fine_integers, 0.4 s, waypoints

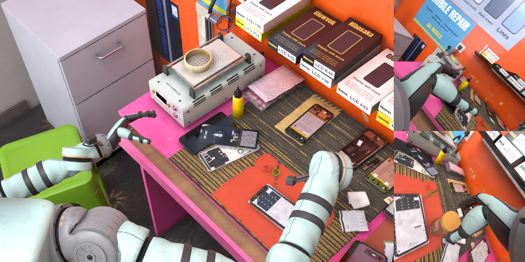R 358 -671 132, 0 1 -100, 100 -10 0, 77, tips 13 -6 104, 18 84 105, 3 84 105. L 502 -250 142, 1 -100 2, -100 -1 3, 81, tips 13 9 104, 17 -87 105, 4 -88 105. Camera -422 -506 1262, 63 9 -77, 7 -100 -6
35761,-67081,13214,-23226,-21054,-65,7696,1289,-553,10406,1761,8413,10530,330,8392,10539,50224,-25007,14235,12107,-11677,12026,8060,1305,876,10381,1741,-8700,10494,351,-8754,10510

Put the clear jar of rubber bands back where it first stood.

36871,-68311,12267,-23647,-20621,-45,7655,1256,-539,10389,1765,8342,10525,334,8340,10536,50180,-24967,14288,12090,-11679,12031,8060,1295,893,10400,1730,-8642,10455,359,-8726,10568
